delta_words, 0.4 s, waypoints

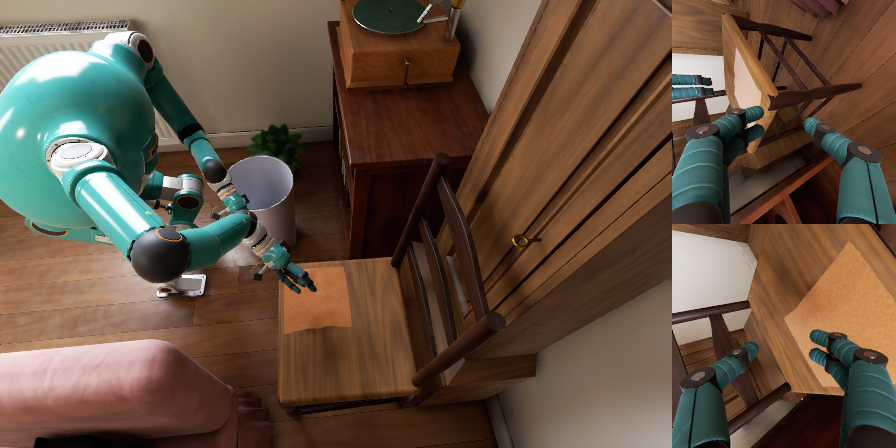R -80 925 406, 63 64 -43, -52 77 38, 56, tips 0 -37 146, 12 36 147, -12 36 147. L -252 1005 612, 51 59 -63, -35 81 47, 44, tips 0 31 145, 12 -30 147, -12 -30 147. Camera 1502, 0 84 55, 100 0 0

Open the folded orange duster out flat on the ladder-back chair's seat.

R right 4 down 55 near 11 tipaway 0 open 1t500500500i500500500m500500500 L right 0t500499500i500500500m500500500
